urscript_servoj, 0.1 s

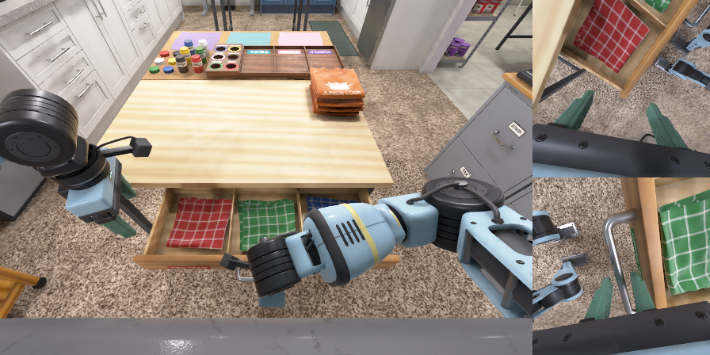R joints 94 15 -103 119 52 -88 19, 316 -10 714, 12 0 -99, 99 0 12, 28. L joints 126 63 -99 128 91 -86 -5, 402 272 893, 0 0 -100, -94 -35 0, 80. Torso joints 376. Base. Head 0 53. Camera 200 0 1270, 61 0 -80, 0 -100 0
servoj([1.6351, 0.2565, -1.8025, 2.0790, 0.9111, -1.5379, 0.3336]) # right
rq_move(190) # right
servoj([2.1934, 1.1070, -1.7205, 2.2423, 1.5804, -1.5002, -0.0873]) # left
rq_move(70) # left
set_torso([0.376])
set_base([0.000, 0.000, 0.0000])
set_head([-0.0003, 0.9209])

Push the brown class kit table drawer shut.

servoj([1.6212, 0.2603, -1.8146, 2.0584, 0.8907, -1.5168, 0.3214]) # right
set_base([0.000, 0.000, 0.0001])
